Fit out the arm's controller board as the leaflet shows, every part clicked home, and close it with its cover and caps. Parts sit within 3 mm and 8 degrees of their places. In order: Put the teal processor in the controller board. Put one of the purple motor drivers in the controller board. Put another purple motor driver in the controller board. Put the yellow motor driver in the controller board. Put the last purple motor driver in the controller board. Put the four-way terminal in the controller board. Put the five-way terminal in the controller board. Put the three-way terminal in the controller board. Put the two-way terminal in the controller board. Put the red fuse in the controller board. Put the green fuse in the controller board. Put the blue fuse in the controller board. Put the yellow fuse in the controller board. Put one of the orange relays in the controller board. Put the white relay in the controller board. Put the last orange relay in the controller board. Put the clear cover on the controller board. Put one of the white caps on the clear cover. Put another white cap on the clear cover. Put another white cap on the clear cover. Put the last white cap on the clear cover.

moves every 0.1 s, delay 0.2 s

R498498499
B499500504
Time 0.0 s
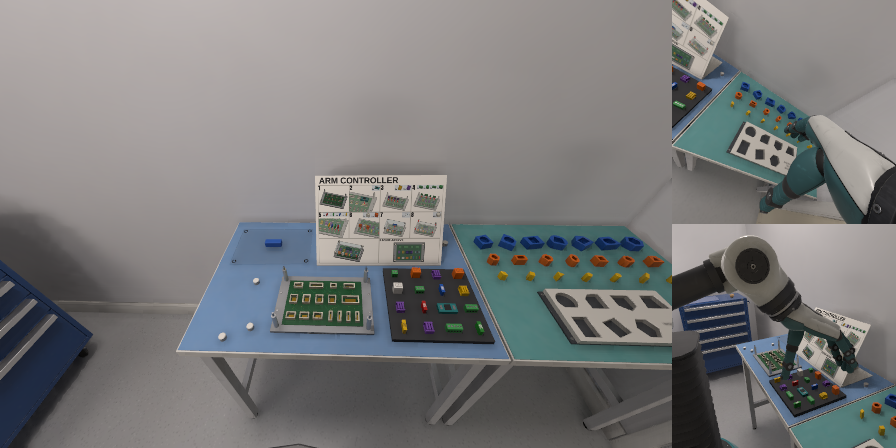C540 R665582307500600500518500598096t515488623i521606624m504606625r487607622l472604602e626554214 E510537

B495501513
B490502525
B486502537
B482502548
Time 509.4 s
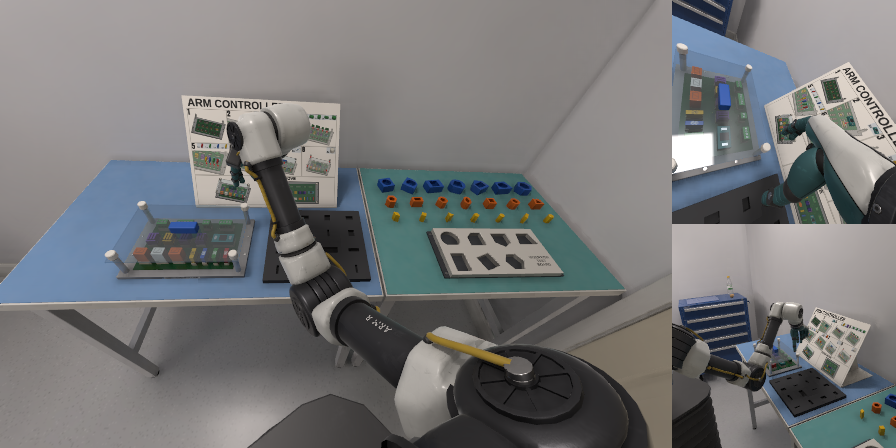C546 R463605373500600501421499561090t515494624i524599626m507599625r490540566l479539560e506607303 E464540

R535490495500504500500
R536490495500504499500
R536491496499504499500
R536490496499503500500
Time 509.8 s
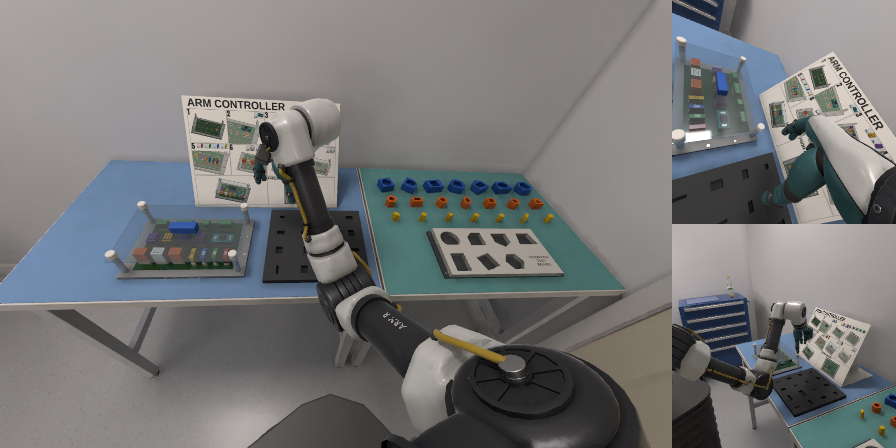C546 R477601371500600500424499565090t515494624i524599626m507599625r490540566l479539560e518610306 E464540

R535490496500503500500
R534489495500504500500
R534490495500504500500
R534492495500503500500
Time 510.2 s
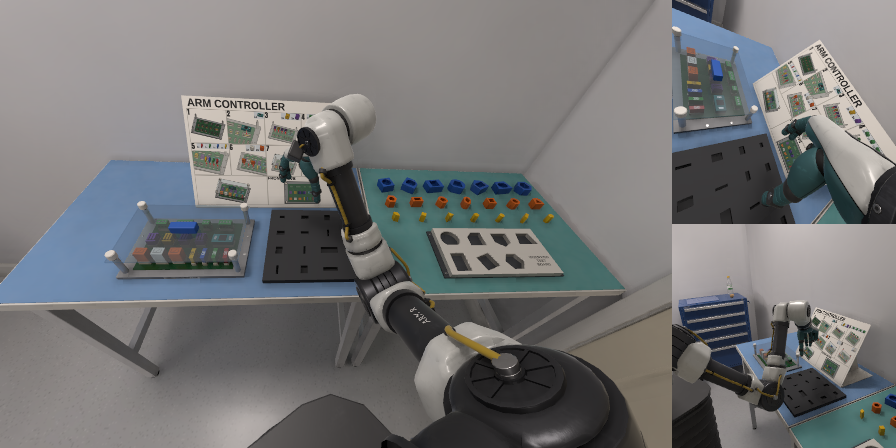C547 R491598369500600500427500568090t515494624i524599626m507599625r490540566l479539560e536609310 E464540

R530493496500503500500
R525493496
R516495496499501501500
R509496497499501500500
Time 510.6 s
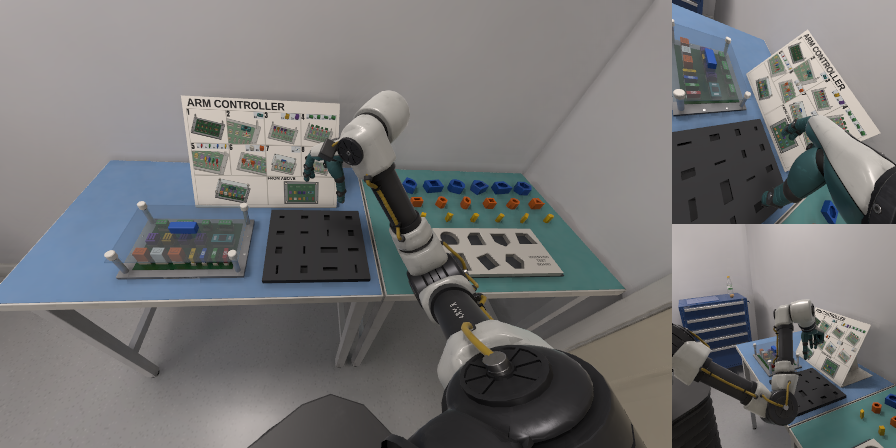C547 R505595368501600501431500572090t515494624i524599626m507599625r490540566l479539560e562603311 E464540

R504498498
R501498499
hold
hold
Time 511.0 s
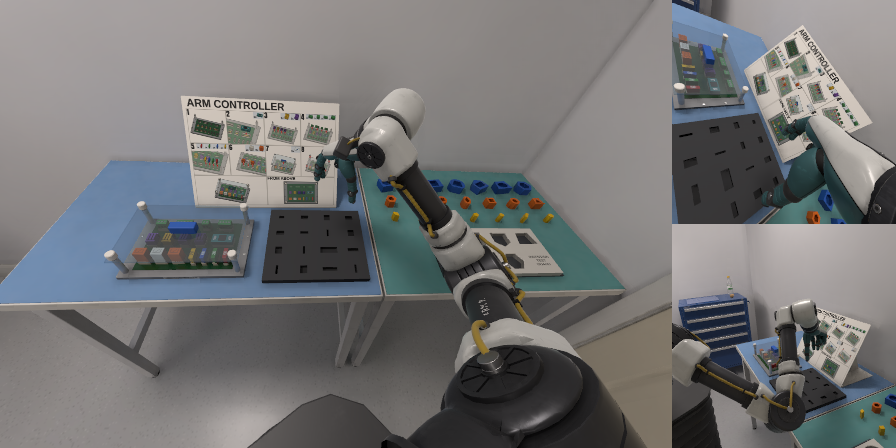C546 R510594367500600500432501573090t515494624i524599626m507599625r490540566l479539560e574597310 E464540

hold
R499498499
hold
hold
hold
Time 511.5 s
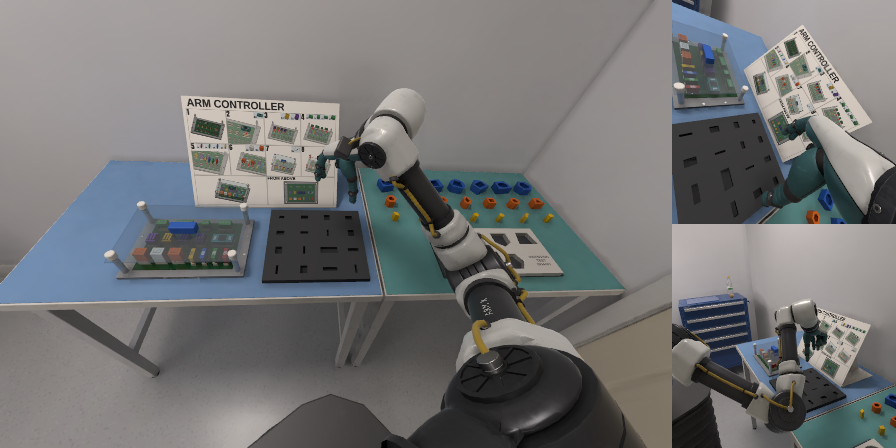C547 R510594367500600499432501573090t515494624i524599626m507599625r490540566l479539560e574596310 E464540

hold
hold
hold
hold
